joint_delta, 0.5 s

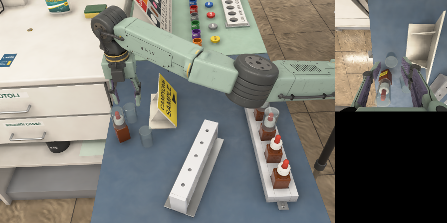R joints -27 108 90 58 75 100 58, 863 -40 94, 0 0 -100, -100 1 0, 52. Torso joints 618. Base. Camera 697 639 715, 5 -70 -71, -100 1 -8

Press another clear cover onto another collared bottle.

R493493502515503489493500
